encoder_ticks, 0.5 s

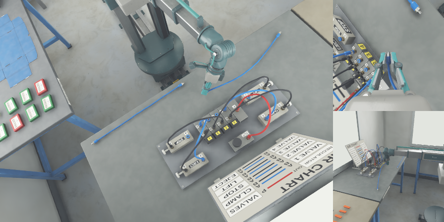R joints -6 91 132 132 -27 -89 -42, 790 -32 79, 8 -45 -89, -73 58 -36, 12. Torso joints 630. Base. Camera 1158 -244 1066, -36 1 -93, 51 84 -19
1985,3082,132,132,1742,1039,1565,12,630,0,0,2048

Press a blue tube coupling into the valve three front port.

2043,3106,129,129,1877,1143,1736,0,630,0,0,2048
